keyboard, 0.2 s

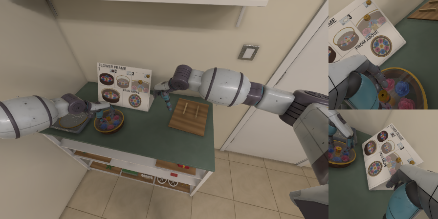R -13 543 556, 0 100 1, -65 0 76, 85, tips 21 -14 152, 22 128 153, 8 54 93. L -370 665 534, 0 100 0, -45 0 -89, 36, tips 21 -30 153, 34 -86 154, 9 -86 154. Base. Head -9 48. Camera 732, 0 74 67, 100 0 0

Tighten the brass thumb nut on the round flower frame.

L> d1 q10 x1
